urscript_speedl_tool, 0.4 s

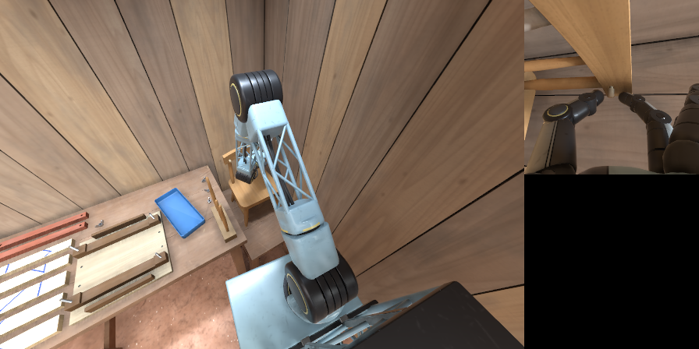R 9 690 850, 32 20 93, 23 -97 13, 24, tips 0 -25 176, 30 125 157, 0 22 178, -30 125 157. Camera 1161, 0 73 68, 100 0 0

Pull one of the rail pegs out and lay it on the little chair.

speedl(in_tool([0.005, -0.001, 0.004, 0.00, 0.00, 0.00]), a=5)
rq_move(252)
set_thumb([0.000, 0.020, -0.006])
set_index([0.000, -0.016, 0.013])
set_middle([0.000, -0.034, -0.010])
set_ring([0.000, -0.016, 0.013])
